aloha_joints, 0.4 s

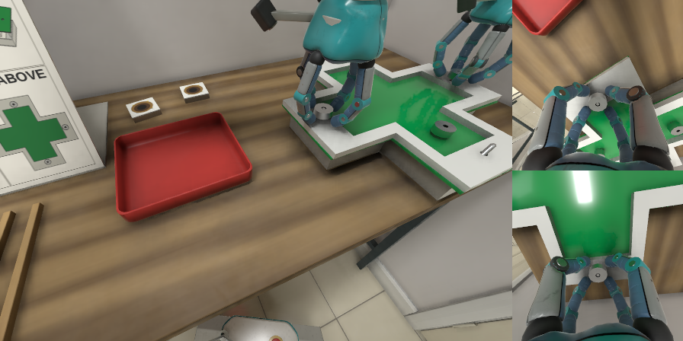R joints 70 51 -73 72 -93 79 -122, 553 -308 70, 0 1 -100, 92 -39 0, 33, tips 0 -23 123, 23 0 123, 0 24 123, -24 0 123. L joints 88 9 -86 74 -92 76 122, 419 -63 69, 0 0 -100, 77 64 0, 34, tips 0 24 123, 24 0 123, 0 -24 123, -24 0 123. Torso joints 470. Base. Head 5 49. Camera 154 7 239, 65 6 -76, 9 -100 0
[1.537, 0.161, -1.500, 1.288, -1.599, 1.332, 2.124, 0.27, 0.000, 0.024, 0.123, 0.024, 0.000, 0.123, 0.000, -0.024, 0.123, -0.024, 0.000, 0.123, 1.228, 0.891, -1.282, 1.263, -1.629, 1.375, -2.126, 0.26, 0.000, -0.023, 0.123, 0.023, 0.000, 0.123, 0.000, 0.024, 0.123, -0.024, 0.000, 0.123, 0.470, 0.000, 0.000, 0.000, 0.093, 0.862]

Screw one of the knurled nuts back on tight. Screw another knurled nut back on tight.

[1.537, 0.160, -1.500, 1.287, -1.599, 1.332, 2.115, 0.14, 0.000, 0.016, 0.123, 0.017, 0.000, 0.123, 0.000, -0.015, 0.123, -0.017, 0.000, 0.123, 1.229, 0.891, -1.281, 1.263, -1.628, 1.377, -2.118, 0.16, 0.000, -0.017, 0.122, 0.017, 0.000, 0.122, 0.000, 0.017, 0.122, -0.016, 0.000, 0.122, 0.470, 0.000, 0.000, 0.000, 0.092, 0.862]
